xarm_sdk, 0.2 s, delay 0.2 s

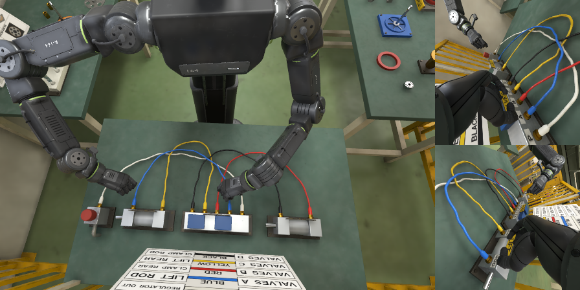R 401 -338 150, 34 -3 -94, 10 99 0, 11, tips 15 23 91, 15 56 92, 6 36 62, -8 34 55, -17 33 50. L 441 33 150, 34 -3 -94, 10 99 0, 11, tips 14 -23 90, 14 -56 92, 6 -36 62, -8 -34 55, -18 -33 50. Base. Camera 546 -10 950, -34 1 -94, 5 100 -1
right.set_servo_cartesian([401.3, -337.6, 150.4, 179.9, 20.1, 174.1])
right.set_gripper_position(113)
right.move_thumb(15.0, 22.8, 90.5)
right.move_index(14.6, 56.0, 91.7)
right.move_middle(5.7, 36.2, 61.9)
right.move_ring(-8.0, 34.2, 55.0)
right.move_little(-17.5, 33.0, 50.0)
left.set_servo_cartesian([441.4, 32.9, 149.7, 179.7, 20.1, 173.9])
left.set_gripper_position(115)
left.move_thumb(14.3, -22.6, 90.2)
left.move_index(14.3, -56.1, 91.5)
left.move_middle(5.7, -36.1, 61.7)
left.move_ring(-8.3, -33.6, 55.2)
left.move_little(-18.0, -33.1, 50.4)
base.move(0.0, 0.0, 0.0)

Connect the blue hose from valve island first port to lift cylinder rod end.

finish()
